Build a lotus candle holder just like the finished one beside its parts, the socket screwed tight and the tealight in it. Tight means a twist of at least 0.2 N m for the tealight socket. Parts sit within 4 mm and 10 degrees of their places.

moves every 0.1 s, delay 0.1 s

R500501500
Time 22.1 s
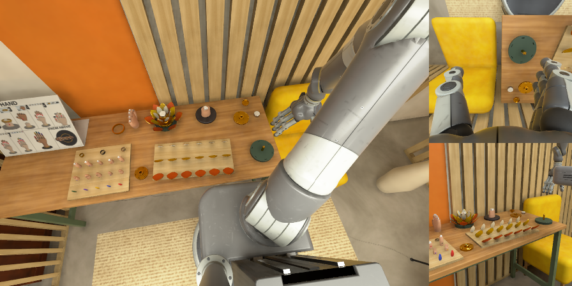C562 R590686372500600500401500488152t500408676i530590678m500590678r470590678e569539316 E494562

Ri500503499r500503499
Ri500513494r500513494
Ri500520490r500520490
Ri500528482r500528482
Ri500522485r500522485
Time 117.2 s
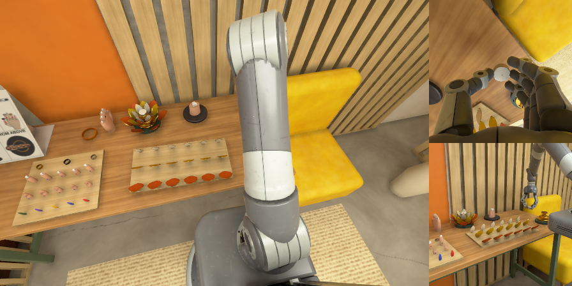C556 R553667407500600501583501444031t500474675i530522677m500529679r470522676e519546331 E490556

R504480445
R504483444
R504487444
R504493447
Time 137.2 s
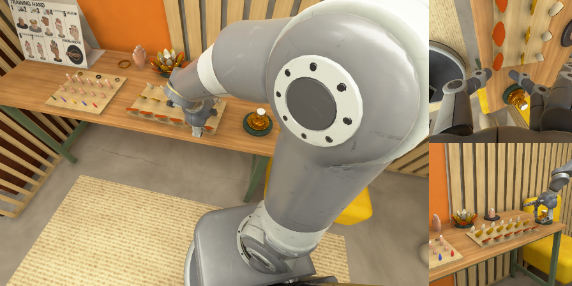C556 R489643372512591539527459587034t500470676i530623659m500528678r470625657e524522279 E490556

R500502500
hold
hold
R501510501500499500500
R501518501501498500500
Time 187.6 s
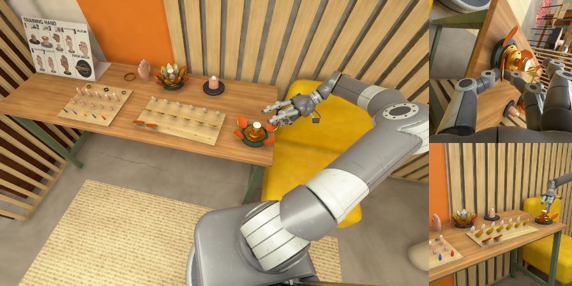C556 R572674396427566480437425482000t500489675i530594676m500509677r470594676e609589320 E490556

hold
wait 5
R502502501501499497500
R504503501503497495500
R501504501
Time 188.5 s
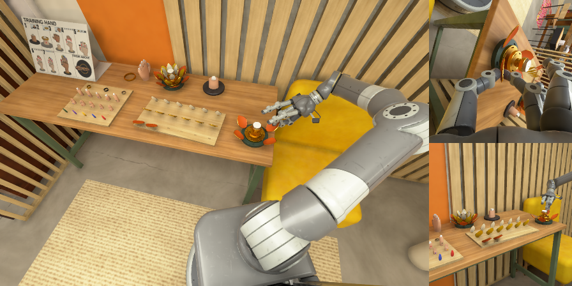C556 R572674396430568480435427481000t500489675i530594676m500509677r470594676e609588320 E490556

R497505501
R496505501
R497504501
R498504500
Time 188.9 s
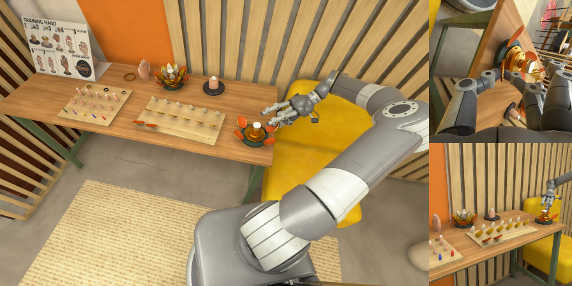C556 R571676396431569480434428479000t500489675i530594676m500509677r470594676e608588321 E490556

R499505500
R499505500
R499504500
R499503500
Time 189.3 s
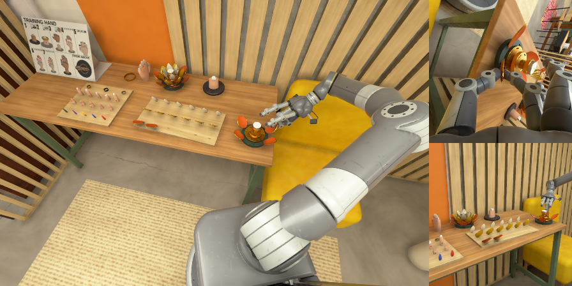C556 R571677396431569480434428479000t500490675i530594676m500509677r470594676e608589321 E490556

hold
hold
R499501500t500504498m500493497
Rt500500501m500499500
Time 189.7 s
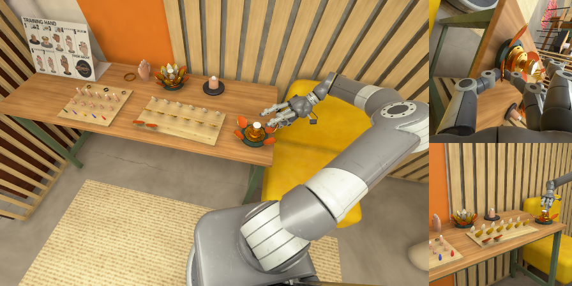C556 R571677396431569480434428479000t500490675i530594676m500510677r470594676e608589321 E490556

Rt500498500m500501500
R499501500t500497500m500503500
Rt500496500m500504500
Rt500492500i500509496m500507500r500509496
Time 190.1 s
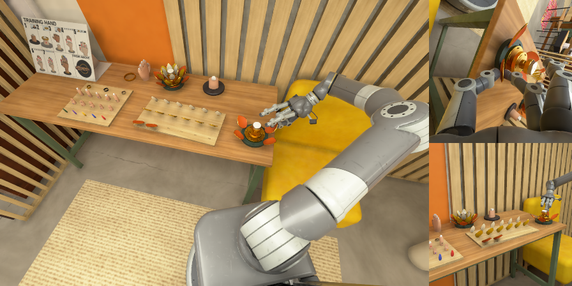C556 R571677396431569480434428479002t500487676i530594676m500513678r470594676e608589321 E490556

Ri500519490r500517491
Ri500518490r500517491
Ri500516490r500516489
R502499500i500513491r500515489
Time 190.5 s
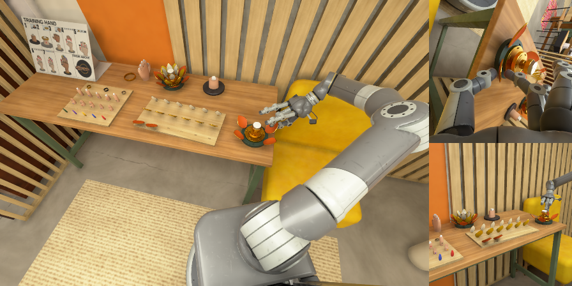C556 R571677396431569480434428479014t500480676i530613666m500518678r470612667e608589321 E490556

R508493502i500511492r500512491
R514486504i500507494
R514480504500500499500r500502498
R511474504499501498500r500502498e496487497
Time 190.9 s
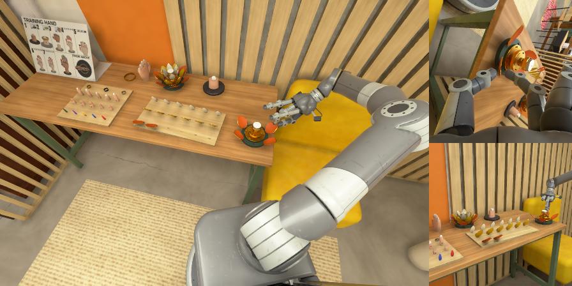C556 R576671398431570480433428479015t500480676i530622659m500518678r470623659e608587321 E490556

R501464503495507492500i500503497e490470493
R490458501491513485500i500504496
R476467498490517481500
R468483497490521480500i500505496r500503497
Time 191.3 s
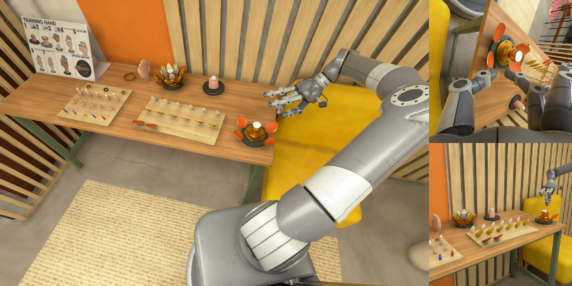C556 R572655398443580483418442499015t500480676i530621660m500518678r470623659e600569317 E490556

R464493496490524480500
R461496495492525481500i500503497
R458498494494526482500
R458501494497527484500
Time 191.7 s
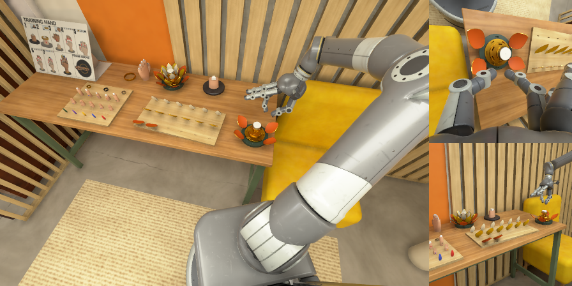C556 R555653396464593490413470539015t500480676i530625657m500518678r470622659e583549314 E490556

R458503494499528486500
R458503493501528488500
R458503492503528490500
R459504492505527492500
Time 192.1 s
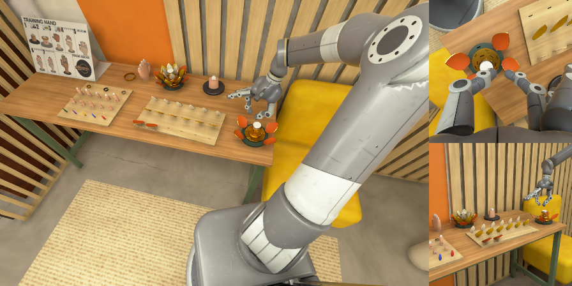C556 R537654393481598503433485573015t500480676i530625657m500518678r470622659e562535309 E490556

R461505493506525493500
R464505494507524494500
R467505494508522496500
R469505493509520497500
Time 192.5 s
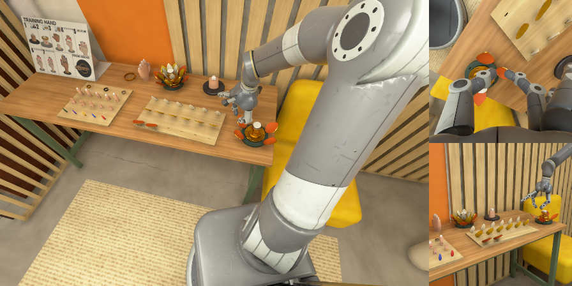C556 R521656391494598518463481591015t500480676i530625657m500518678r470622659e546529303 E490556

R472505494509518498500
R474504495508516499500
R476504495508515499500
R478505495509514500500
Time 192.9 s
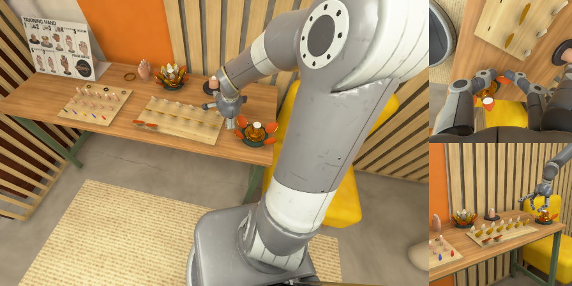C556 R509658389502595530487470594015t500480676i530625657m500518678r470622659e535526300 E490556

R479505496509513500500
R481505496509513500500
R482505496509512501500
R482505496509512501500
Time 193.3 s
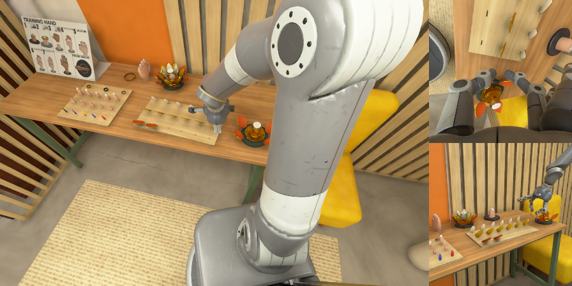C556 R501659387508590542505457590015t500480676i530625657m500518678r470622659e527526298 E490556

R482505497509512501500
R483506498509511501500
R487509499508509501500
R492511502507507501500
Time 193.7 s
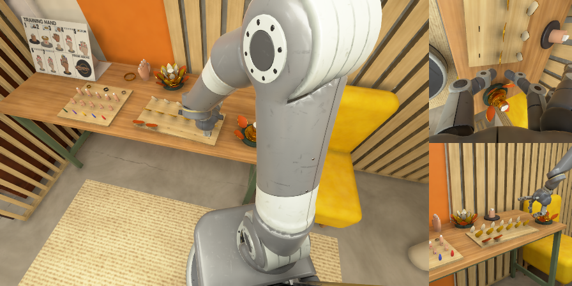C556 R494662386515585551520447582015t500480676i530625657m500518678r470622659e520527300 E490556

R497511505
R501511506
R501508504
hold
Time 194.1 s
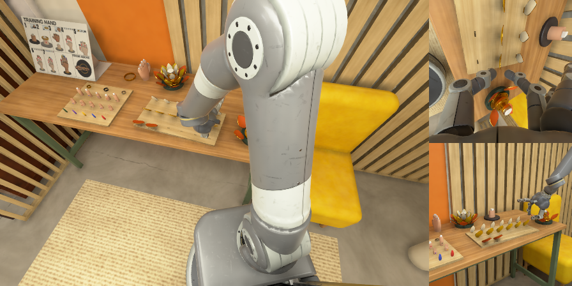C556 R493666388516583554523444580015t500480676i530625657m500518678r470622659e517530304 E490556

hold
hold
R502509504
R504516508501501500500
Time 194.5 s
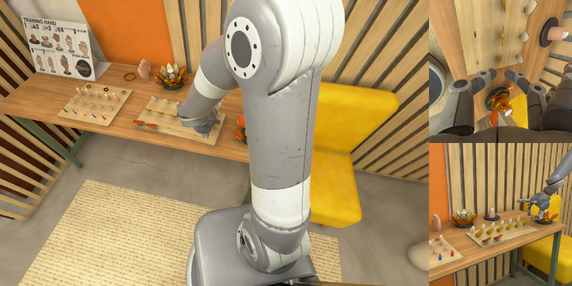C556 R493667389516583554523444580015t500480676i530625657m500518678r470622659e516530306 E490556

R504519511
R504519511t500504500m500497500r500503497
R503517510m500496500
R503514508t500505500m500496500
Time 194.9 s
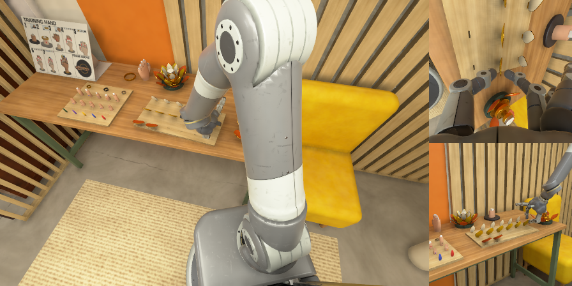C556 R495674394516583554523444579011t500482676i530625657m500517678r470622660e513535313 E490556

R502508504t500505500m500496500r500503497
Rt500504500m500496500
Rt500504500m500496500
Rt500505500m500496500
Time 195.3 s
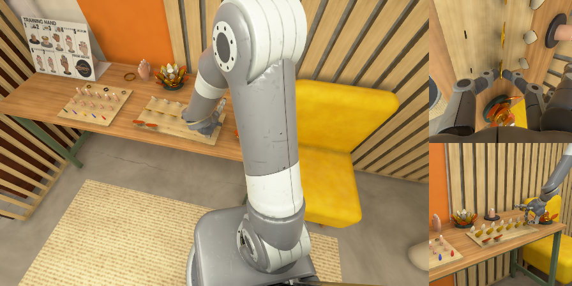C556 R496676395516582554523443579002t500487676i530625657m500512678r470621660e513536315 E490556

R500502500m500496500
Rt500501500m500499500
Rt500503498i500497503m500493497r500502498
Rt500506496i500493506m500488494r500498501
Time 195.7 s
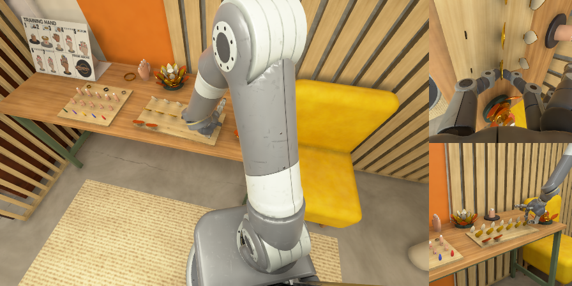C556 R495676395516582554523443579000t500489676i530625657m500511678r470621661e513536315 E490556

Rt500508496i500493506m500485493r500494504
Ri500492506m500487494r500493505
Rt500508497i500492506r500495503
Ri500492506r500499501
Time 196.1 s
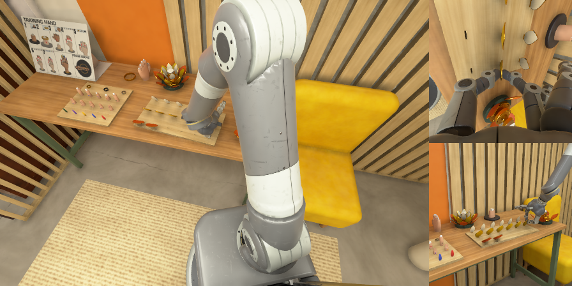C556 R495676395516582554523443579000t500489675i530615664m500509677r470608670e513536315 E490556

Ri500492505r500501499
Ri500492505
Ri500492505m500487494r500501499
R501496500i500492505r500497502
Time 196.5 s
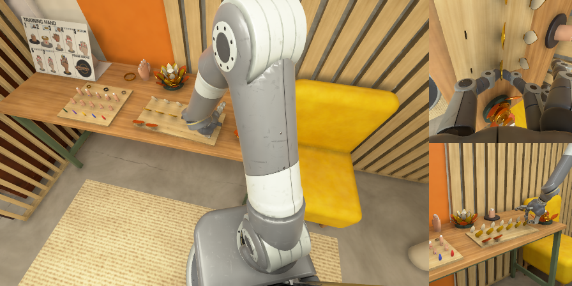C556 R495676395516582554523443579000t500489675i530606671m500510677r470608670e513536315 E490556

R501487500500502501500i500492504r500495503
R506481500500509501500
R514480501500521500500
R519483501499530500500i500496502r500498501
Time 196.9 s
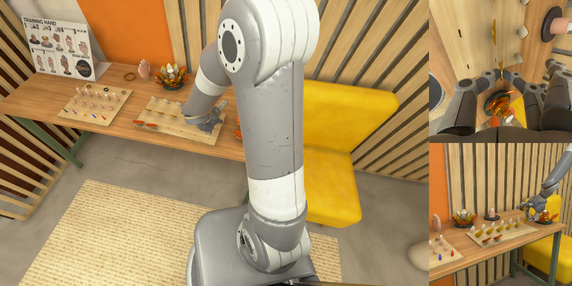C556 R499668395524582551536443574000t500489675i530598675m500509677r470603673e515533311 E490556

R522487500499535500500
R524489501499538499500
R525490502499538499500r500498501
R526492502499538500500
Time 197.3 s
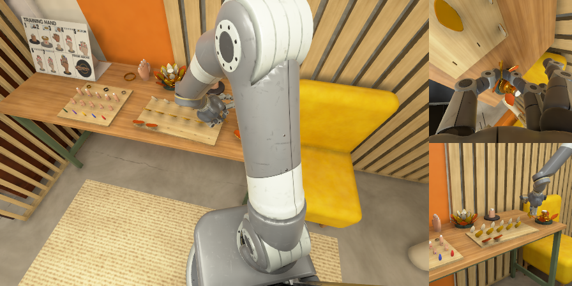C556 R510662395547583530570444544000t500489675i530595676m500509677r470602674e514536315 E490556

R527493501499538500500
R527497502499538500500e503513523
R527500502499537500500r500498501e505515525
R526507501500532500500e505516523
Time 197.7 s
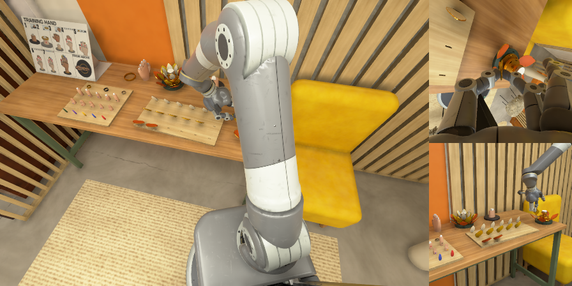C556 R521660395554584499584446499000t500489675i530595677m500509677r470600674e514542325 E490556

R522515500500524499500
R516518499500514499500
R510517499500505500500
R506512498500501500500
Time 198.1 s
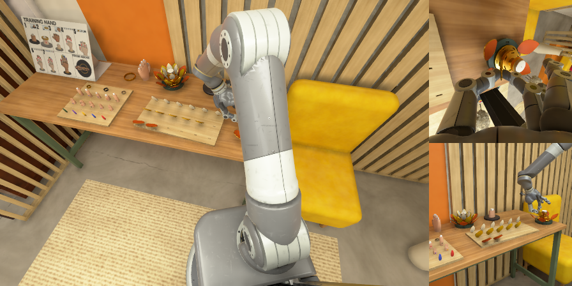C556 R529667395553584486581445479000t500489675i530595677m500509677r470599675e516547332 E490556

R503506499
hold
hold
hold
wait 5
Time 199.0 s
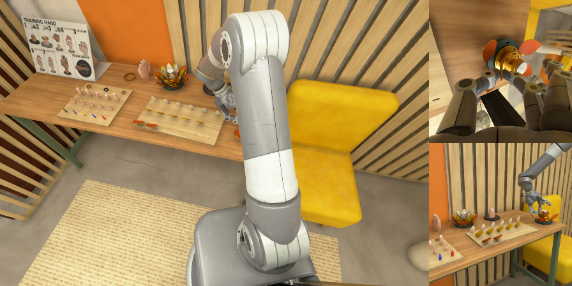C556 R529668394553584486581445479000t500489675i530595677m500509677r470599675e516547332 E490556

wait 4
R497502501499501500500
R495504502499502500500
R497505501
R501505498
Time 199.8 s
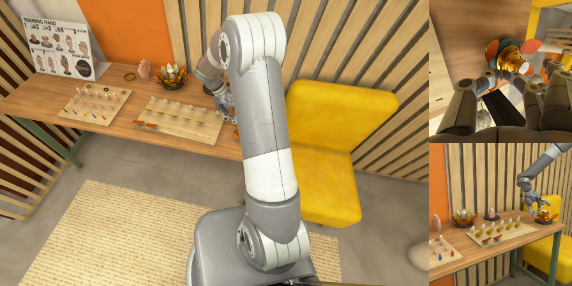C556 R528669395553583484580445478000t500489675i530595677m500509677r470599675e515549334 E490556

R502505497
R502505498
R501505499
R501504500
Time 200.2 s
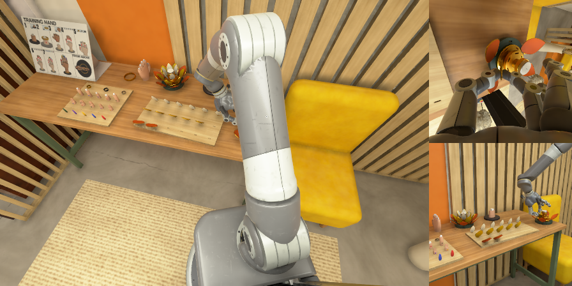C556 R529671394553583484580445478000t500489675i530595677m500509677r470599675e515549334 E490556

R500504501
R500504500
R500503500
hold
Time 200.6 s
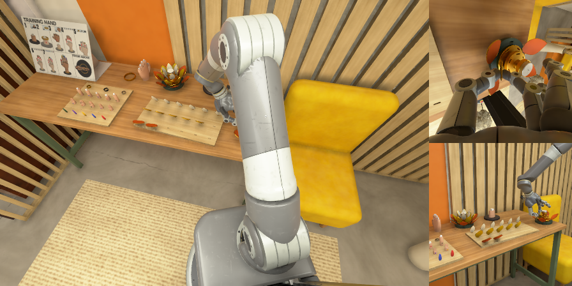C556 R529672394553583484580445478000t500489675i530595677m500509677r470599675e515550335 E490556

hold
Rt500504498m500493497
R501500500t500499500m500499500
Rt500498500m500501500
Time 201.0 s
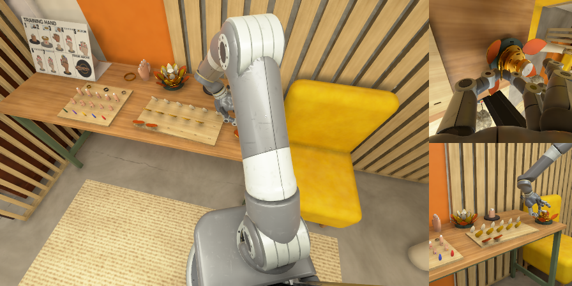C556 R529672394553583484580445478000t500489675i530595677m500510677r470599675e515550335 E490556

Rt500497500m500503500
Rt500497500m500504500
Rt500493500i500509496m500507500r500507496
Ri500517491r500515491
